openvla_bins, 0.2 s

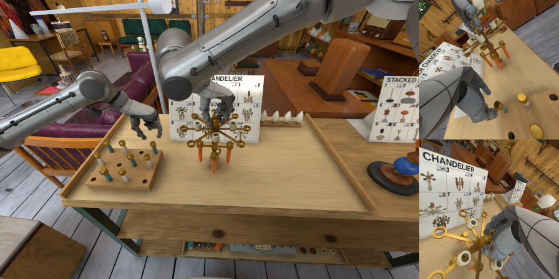R 20 -62 507, 0 74 67, 88 -32 35, 24, tips 15 30 134, 26 70 135, 7 69 135, -11 46 60. L -221 -14 602, 0 74 68, -98 14 -16, 21, tips 14 -25 135, 16 -78 136, 7 -47 80, -11 -44 71. Base. Camera 1334, 0 -74 -67

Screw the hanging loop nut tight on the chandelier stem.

128 127 128 128 114 115 74 127 124 128 128 132 128 128 132 128 128 128 129 128 128 128 128 128 128 52 128 128 128 128 128 128 128 128 128 128 128 128 128 128 128
